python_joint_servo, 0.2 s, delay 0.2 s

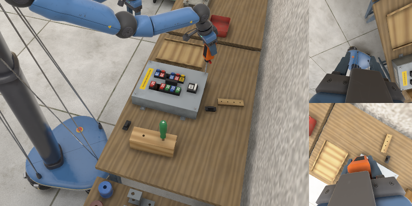R joints 1 49 42 0 -71 -1, 777 -224 226, 36 -1 -93, 1 -100 1, 46. L joints 0 20 86 0 -106 17, 552 217 167, 0 0 -100, 29 -96 0, 60. Torso joints 845. Base. Camera 149 -1089 1102, 23 59 -78, 93 -37 0
right.servo_j([0.012, 0.860, 0.741, -0.003, -1.232, -0.023])
right.gripper.move(0.046)
left.servo_j([0.003, 0.345, 1.498, 0.000, -1.842, 0.291])
left.gripper.move(0.060)
torso.move(0.845)
base.move(0.000, 0.000, 0.000)

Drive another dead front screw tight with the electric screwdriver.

right.servo_j([0.015, 0.858, 0.731, 0.003, -1.219, -0.020])
right.gripper.move(0.036)
left.servo_j([0.002, 0.348, 1.493, 0.000, -1.841, 0.292])
